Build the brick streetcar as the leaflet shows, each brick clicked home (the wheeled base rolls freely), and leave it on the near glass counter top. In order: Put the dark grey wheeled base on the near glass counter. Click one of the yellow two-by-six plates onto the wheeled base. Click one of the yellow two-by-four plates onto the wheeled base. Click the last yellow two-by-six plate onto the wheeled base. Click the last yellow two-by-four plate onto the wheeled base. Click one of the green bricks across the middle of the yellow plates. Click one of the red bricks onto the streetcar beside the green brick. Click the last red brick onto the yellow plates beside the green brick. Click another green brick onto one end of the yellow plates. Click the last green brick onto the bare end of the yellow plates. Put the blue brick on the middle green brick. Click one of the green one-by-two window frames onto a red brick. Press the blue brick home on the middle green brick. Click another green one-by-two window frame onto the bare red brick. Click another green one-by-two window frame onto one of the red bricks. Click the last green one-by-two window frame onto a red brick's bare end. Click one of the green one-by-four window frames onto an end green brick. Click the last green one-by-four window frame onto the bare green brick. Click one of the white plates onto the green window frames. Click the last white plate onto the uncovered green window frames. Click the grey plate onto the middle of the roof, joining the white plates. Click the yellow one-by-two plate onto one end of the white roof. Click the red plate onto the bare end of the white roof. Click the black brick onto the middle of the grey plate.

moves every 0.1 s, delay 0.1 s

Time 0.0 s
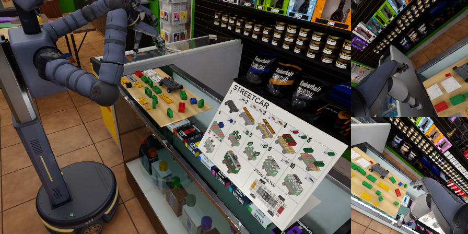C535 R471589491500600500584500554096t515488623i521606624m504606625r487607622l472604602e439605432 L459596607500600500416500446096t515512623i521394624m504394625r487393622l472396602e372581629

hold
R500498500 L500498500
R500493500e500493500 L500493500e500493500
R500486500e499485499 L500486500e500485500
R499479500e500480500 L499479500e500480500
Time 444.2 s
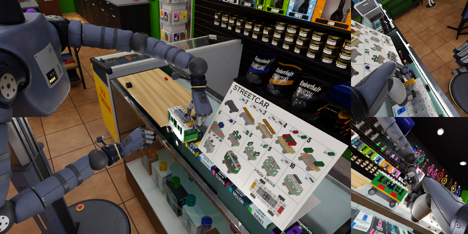C535 R480652424578550538545413523000t521544580i518547624m506543574r490540566l478539560e386639335 L515642436470595506454481587004t518468607i519442608m507456569r490459560l478460555e462586508

hold
hold
L499500501499500499500
L499501501497501499500
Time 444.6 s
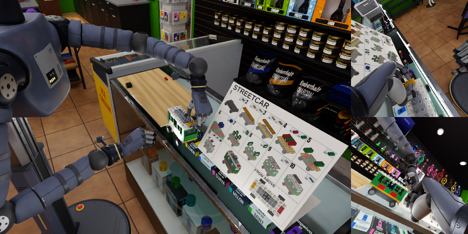C535 R480652424578550538545413522000t521544580i518547624m506543574r490540566l478539560e386639335 L515642435471595505454481587004t518468607i519442608m507456569r490459561l478460555e462586508

L499502501
L500503501
L500503500
L500503500
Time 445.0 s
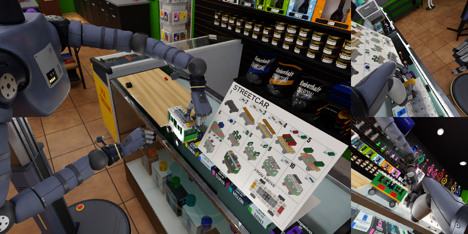C535 R480651424578550538545413523000t521544580i518547624m506543574r490540566l478539560e386639335 L515643436471596503455483588004t518468607i519442608m507456569r490459561l478460555e461587509

L500503500
hold
hold
Lt498499498
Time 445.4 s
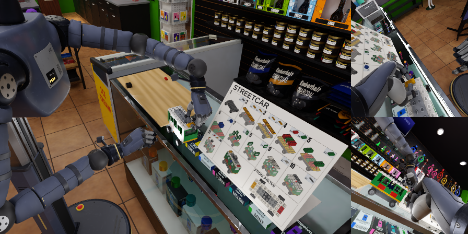C535 R480651424578550538545413522000t521544580i518547624m506543574r490540566l478539560e386639335 L515643436471596503455483588004t519468607i519442608m507456569r490459560l478460555e461587509

hold
hold
L500499500
L500498500
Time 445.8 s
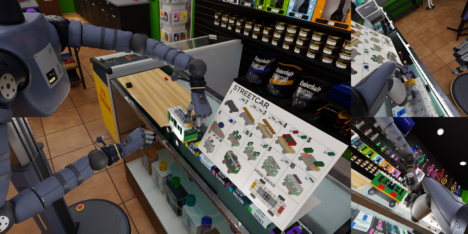C535 R480651424578550538545413522000t521544580i518547624m506543574r490540566l478539560e386639335 L515643436471596503455483588004t517469606i519442608m507456569r490459560l478460555e461587509

L500498500
L499499500
L499501500
L500503500
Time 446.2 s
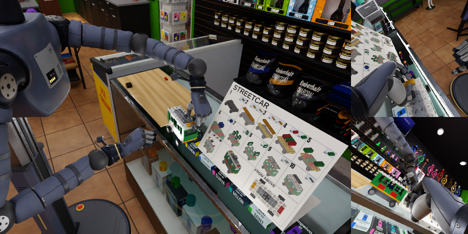C535 R480652424578550538545413522000t521544580i518547624m506543574r490540566l478539560e386639335 L514643436471596503455483588004t517469606i519442608m507456569r490459560l478460555e461587509

hold
hold
hold
Lt500499500i500502499
Lt500500501i500501500
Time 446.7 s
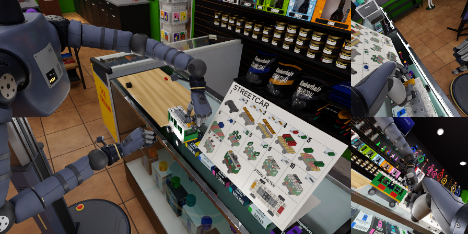C535 R480651424578550538545413522000t521544580i518547624m506543574r490540566l478539560e386639335 L514643436471596503455483588004t517469606i519442608m507456569r490459560l478460555e461587509

Lt500502500i500498500
Lt500503500i500497500
L500500500t500505499i500495500
Lt500503500i499493500m500500502r500500502l500500502
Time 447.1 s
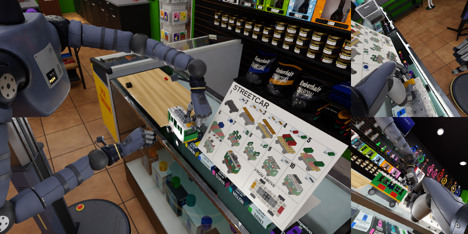C535 R480652424578550538545413522000t521544580i518547624m506543574r490540566l478539560e386639335 L514644436471596503455483588007t517470606i519441608m507456569r490459561l478460555e461588509

Lt500501500m500500504r500501503
Lt500499500m500500504r500501504
Lm500500503r500500502l500500502
Lr500500502
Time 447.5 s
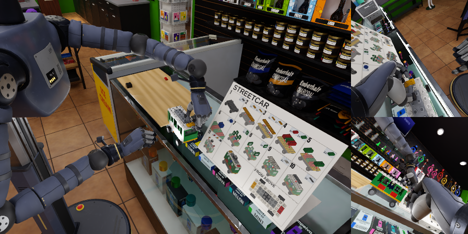C535 R480651424578550538545413522000t521544580i518547624m506543574r490540566l478539560e386639335 L514644436471596503455483588013t517473606i518434608m507456572r490460564l478460557e461588509

hold
Lr500500501
Ll501501501
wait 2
L499498500
L499495500
L500492500
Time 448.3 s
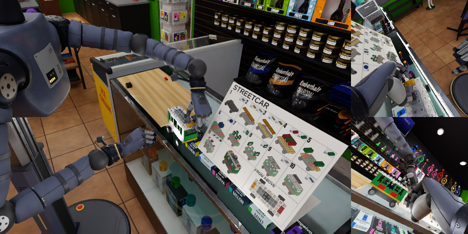C535 R480652424578550538545413522000t521544580i518547624m506543574r490540566l478539560e386639335 L514643436471596503455483588012t517472606i518434608m507456574r490460566l479461559e461587509

L500489500
L500488500
L500489500
L500493500
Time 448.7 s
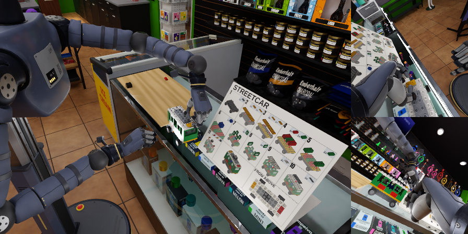C535 R480652424578550538545413522000t521544580i518547624m506543574r490540566l478539560e386639335 L514639436471596503455483588012t517472606i518434608m507456574r490460566l479461559e461586510

hold
hold
hold
R502494511 L499501503499501495500t500495500i500506499
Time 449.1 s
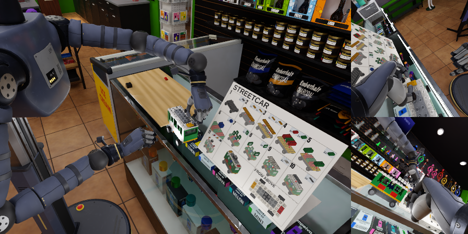C535 R480652424578550538545413522000t521544580i518547624m506543574r490540566l478539560e386639335 L514637436471596503455483588012t517472606i518434608m507456574r490460566l479461559e462585510

R504487523500502500500 L498501506499503489500
R506481533500504500500e504517535 L497502508498503487500i500505500m499500501
R507479538500504500500 L496502507498503487500i500505500
R510479540500505500500 L497505505498502487500t500499500
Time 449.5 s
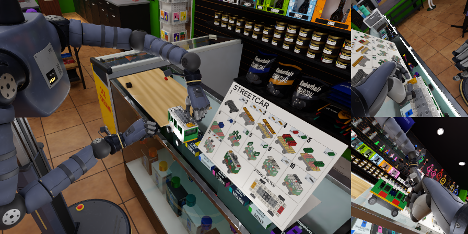C535 R483646434579550536545413521000t521544580i518547624m506543574r490540566l478539560e387644343 L514638438486599502456492589004t517468606i518439608m506457574r490460566l479461559e459586516

R514480540500505500500 L498506502498502488500t500498500i500503500
R520483537500505500500 L499505500498502493500t500497500
R524488532500505500500 Lt500496500i500501500
R526494526500504500500e524501534 L500500500t501497498i501505498m500500499
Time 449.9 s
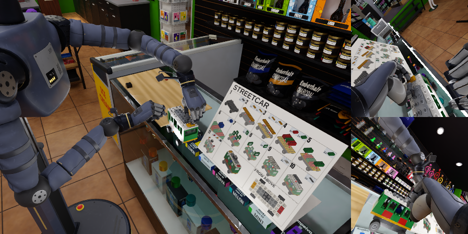C535 R490638450581550530547413517000t521544580i518547624m506543574r490540566l478539560e393649363 L514640439500600500458500591000t517465606i518442608m506457574r490460566l479461559e456588523

R526497520500503500500e523499526 Lt500499500i500501500m501500500
R523499514500503500500e519498520 Lt501498499i501504498
R519501509e514497515 Lt501493497i501507496m500500497r500500497l500500497
R510506505 Lt500500501i500498501m499500501r500500501l501500500
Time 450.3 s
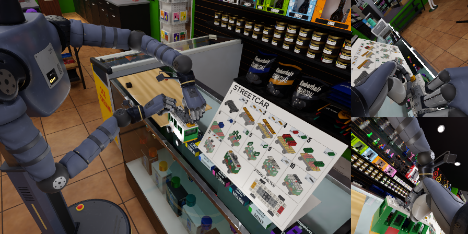C535 R501637458583550525548413515000t521544580i518547624m506543574r490540566l478539560e403649376 L514640439500600500458500591000t518462605i519446607m507457574r490460566l479461559e456588523

R503510501 Li499496502r500500501l500500501
R499511499 L500503500
R500508499 L500506499
R500506500 L500507499
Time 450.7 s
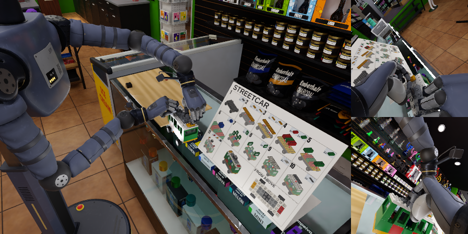C535 R502640459583550525548413515000t521544580i518547624m506543574r490540566l478539560e404649378 L514641439500600500458500591000t518462606i519444608m506457575r490460566l478461560e456588523

R500506500 L500507500e500499500
L500507501
Ri500498499 L500508501501500500500
Ri500497499 L500509501i500498503
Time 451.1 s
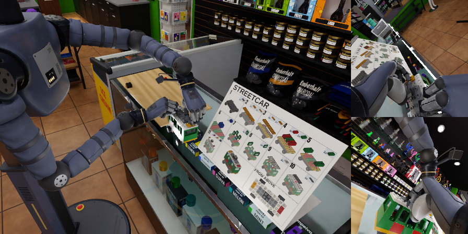C535 R502641459583549526547413515000t521544580i517550625m506543574r490540566l478539560e404649377 L514642438500600499458501591000t518463607i519445606m506457575r490460566l478461560e456588523

L499510502i499497504
L499512502
Ri500496499 L500510502i499496504
L500511502
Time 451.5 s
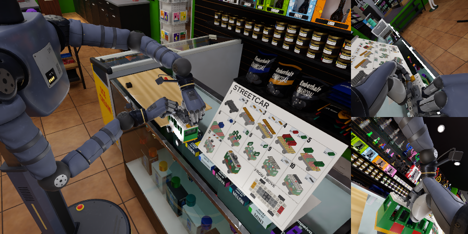C535 R502641459583549526547413515000t521544580i517550625m506543574r490540566l478539560e404649377 L514643438501600499458501591000t518463607i519445606m506457575r490460566l478461560e456588523

Ri501495498 L500510502
Ri501494498 L500508502i498495505
Ri501495498 L500506502
Ri501492498 L501505501i498494505
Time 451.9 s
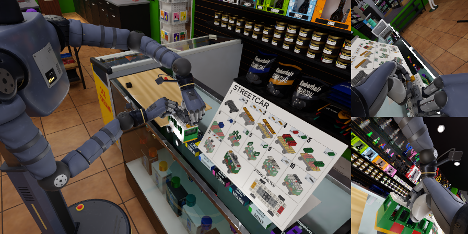C535 R502641459583549526547413515000t521544580i517551626m506543574r490540566l478539560e404649377 L514643438501600499458501591000t518463607i519445607m506457575r490460566l478461560e456589523

Ri501491497 L501503501
R502501500 L501501501
R502497501i501493498 L501499501
R502491501500500501500i501492497 L502495501
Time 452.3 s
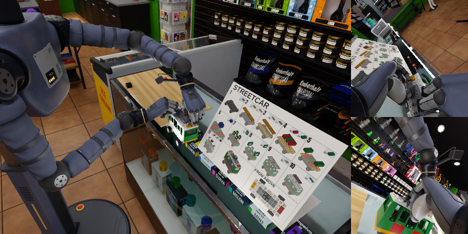C535 R502641459583550525547413515000t521544580i517549625m506543574r490540566l478539560e404649377 L514642438500600500458500591000t518463607i518443609m506457575r490460566l478461560e456588523

R500487500 L501491501
R499487499i501496498 L500487500i500500499
R497491499i500499500 L499485499i501503498
R488495494500499500500i500502501 L499490499i501503497
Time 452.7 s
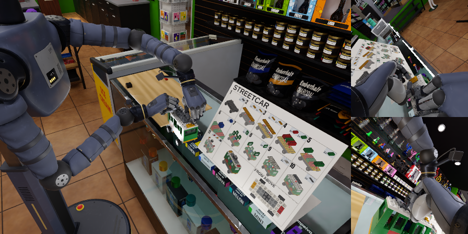C535 R502637459583550525548414515000t521543581i518543623m506543574r490540566l478539560e404649378 L514638439500600500458500591000t518463607i518440610m506457575r490460566l478461560e456587523

R478499488500498500500 L500497500
R470502481500497500500
R466504476500496500500i499502501e475501464 Li500501500
R468510468500495500500i499502501e476497455 Li500501500
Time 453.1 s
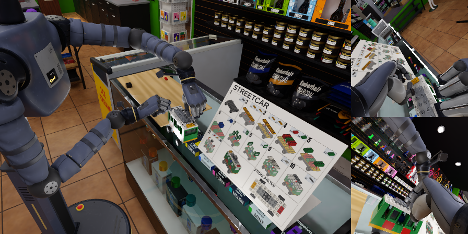C535 R492636453582550528548414516000t521544580i518545624m506543574r490540566l478539560e398650372 L514637439500600500458500591000t518463607i519442608m506457575r490460566l478461560e457585523

R474515462500494500500e476493450
R485520459500494500500i500502501e480488452
R493522460500495500500e486486456 L500500501
R497521464500496500500e492485462 L497497506
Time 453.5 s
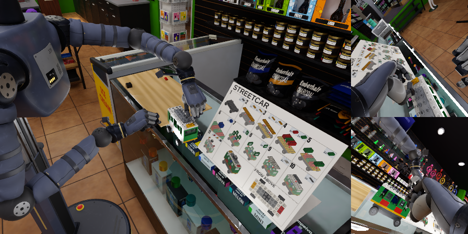C535 R483643437579550535546414520000t521544580i517548625m506543574r490540566l478539560e388647352 L514636438500600500458500591000t518463607i519443608m506457575r490460566l478461560e457586523

R498518469500497500500e496486468 L494493513
R499515476500498500500 L492492518
R499512481500498500500 L491495519
R500507489 L494498512
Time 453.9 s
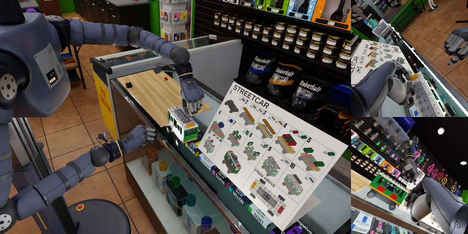C535 R482650425577550538545414522000t521544580i518547624m506543574r490540566l478539560e386641338 L511634444500600500458500591000t518463607i519443608m506457575r490460566l478461560e455584528

L498500504
hold
R500500500 L500500500
hold
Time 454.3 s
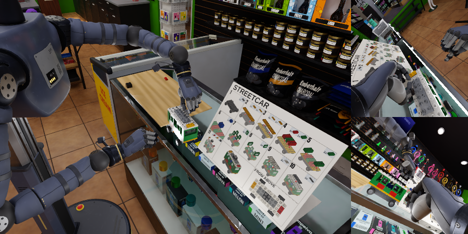C535 R482652423577551539545414523000t521544580i518547624m506543574r490540566l478539560e386639335 L510634446500600500458500591000t518463607i519443608m506457575r490460566l478461560e453584531

hold
hold
R499499500
hold
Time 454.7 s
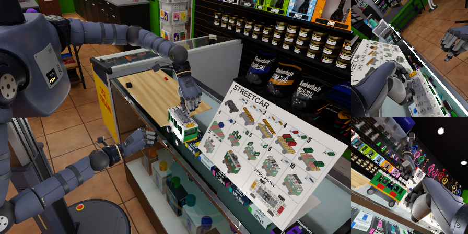C535 R481651423577551539545414523000t521544580i518547624m506543574r490540566l478539560e386639335 L510634446500600500458500591000t518463607i519443608m506457575r490460566l478461560e453584531

hold
hold
L498498511500498500500t500509500i499492500
L496496524500495500500t500510501i499490500e488495520
L493497535500492500500e482493528
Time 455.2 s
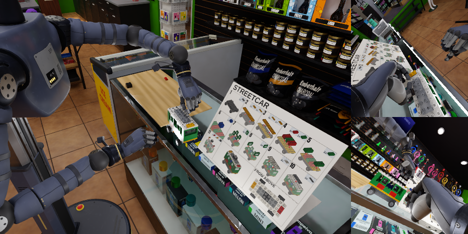C535 R481651423577551539545414523000t521544580i518547624m506543574r490540566l478539560e386639335 L510634448500600500457500590001t518465607i518441608m506457575r490460566l478461560e452584532

L492498542499491500500t499503500
R499500501 L491500548499489500500t500501499
L491500550500487500500
L490501551500486500500
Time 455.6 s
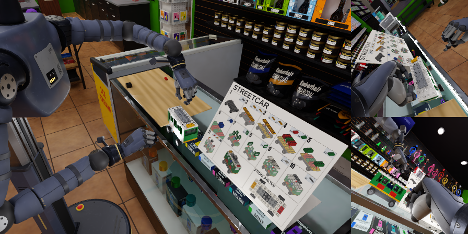C535 R481651423577550539545414523000t521544580i518547624m506543574r490540566l478539560e386639335 L507633465500600499445501584012t517472607i518433608m506457575r490460566l478461560e442582546

L490502552500485501500
L490504552500484501500e464492527
L491505551500483500500
L491507551500483500500
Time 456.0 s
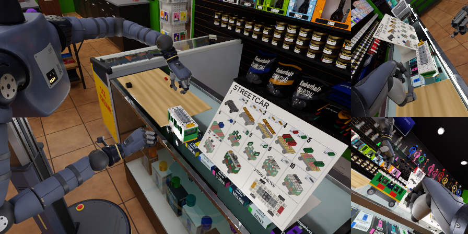C535 R481651423577551539545414523000t521544580i518547624m506543574r490540566l478539560e386639335 L503633487500600499428501569012t518472606i518433608m506457575r490460566l478461560e427580558

L491508551500482500500
L491507551501482500500
L490507551500482500500
L490508551500482500500
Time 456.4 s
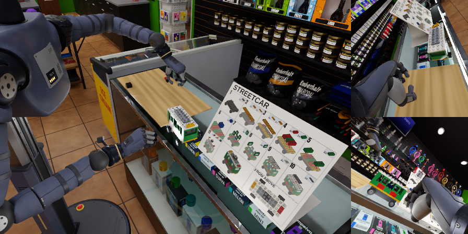C535 R481651423577551539545414523000t521544580i518547624m506543574r490540566l478539560e386639335 L499637509501600499412501548012t518472606i518433608m506457575r490460566l478461560e413578566

L491508551500482500500
L491508551501482500500
L491508551501482500500
L491508551500482500500
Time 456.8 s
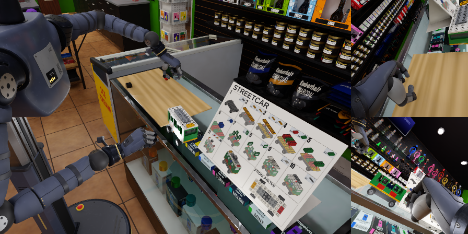C535 R481651423577550539545414523000t521544580i518547624m506543574r490540566l478539560e386639335 L495640531501600499403501523012t518472606i518433608m506457575r490460566l478461560e400575570

L491507552500483500500
L490507551500483500500
L491507551500484500500
L491508551501485500500
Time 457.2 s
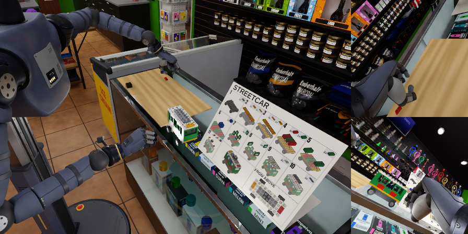C535 R481651423577551539545414523000t521544580i518547624m506543574r490540566l478539560e386639335 L491643553501600499400501497012t518472606i518433608m506457575r490460566l478461560e392573572

L491508550501486500500
L491508547500487500500
L492509542500489499500
L494511534501491500500
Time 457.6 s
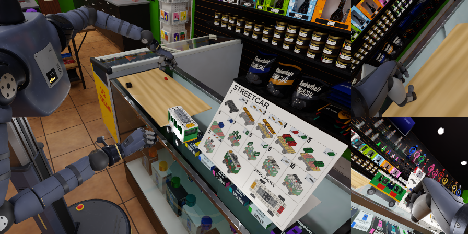C535 R481651423577551539545414523000t521544580i518547624m506543574r490540566l478539560e386639335 L488647575501600500403501476012t518472606i518433608m506457575r490460566l478461560e388571572

L495513526501493500500
L498514516500495500500
L498514509500497500500
L499508503
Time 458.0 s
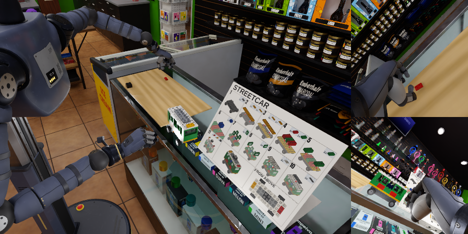C535 R481651423577551539545414523000t521544580i518547624m506543574r490540566l478539560e386639335 L486652586502600500406501466012t518472606i518433608m506457575r490460566l478461560e389572572

L500503501
hold
hold
L500511499
